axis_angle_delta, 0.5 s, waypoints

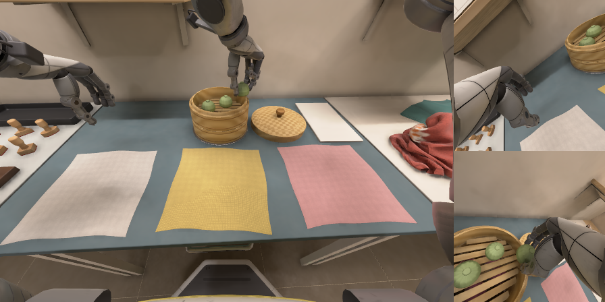R 599 -46 955, 0 0 -100, 72 -70 0, 41, tips 14 21 134, 26 78 136, 7 78 135, -12 47 60. L 472 319 954, 10 0 -99, -99 0 -10, 55, tips 13 -15 134, 24 -86 136, 7 -86 135, -11 -87 131. Base. Head 0 46. Camera 135 2 1155, 69 0 -72, 0 -100 0

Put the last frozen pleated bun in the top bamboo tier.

right position: -1.9 5.1 -4.2; rotation: 0.13 0.02 0.99 1.8; gripper: 2.6; thumb: 0.1 1.2 -0.2; index: 0.0 -0.7 -0.1; middle: 0.0 -0.5 -0.1; ring: 0.0 0.0 0.0
left gripper: 5.5; thumb: 0.0 0.1 0.0; index: 0.0 0.0 0.0; ring: 0.0 0.1 0.0
